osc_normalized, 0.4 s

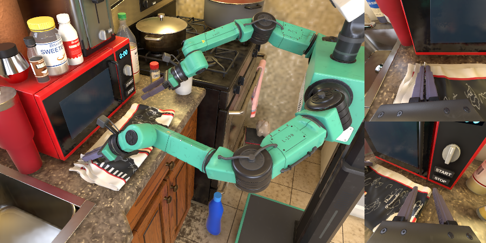R 668 108 76, 77 36 -53, 42 -91 0, 40. L 697 427 24, 82 10 -57, 13 -99 0, 2. Camera 202 842 622, 31 -72 -62, -92 -39 0

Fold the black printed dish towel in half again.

[0.000, 0.000, 0.000, 0.000, 0.000, 0.000, 0.00, 0.013, 0.004, -0.051, 0.002, -0.005, -0.053, 0.57]
